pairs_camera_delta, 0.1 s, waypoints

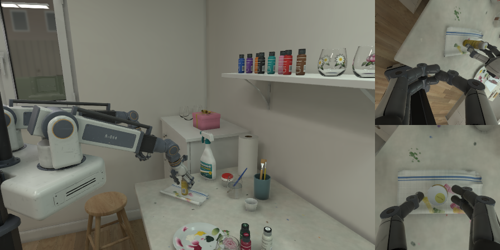R -19 295 1256, 24 80 55, 84 11 -53, 54, tips 0 -36 146, 12 36 147, -12 35 147. L -218 187 1337, 36 93 -4, 72 -30 -62, 0, tips 0 4 129, 12 -4 131, -12 -4 130. Camera 639, -3 -97 -23

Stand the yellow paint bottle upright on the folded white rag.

R: position x=+1 y=-1 z=+0 grip=+5 thumb thumb_x=+0 thumb_y=-3 thumb_z=+0 index index_x=+0 index_y=+3 index_z=+0 middle middle_x=+0 middle_y=+3 middle_z=+0 | L: position x=+0 y=+0 z=-1 rotation rx=+0.1 ry=+0.2 rz=+0.3 thumb thumb_x=+0 thumb_y=+0 thumb_z=-1 index index_x=+0 index_y=+0 index_z=+0 middle middle_x=+0 middle_y=+1 middle_z=+0
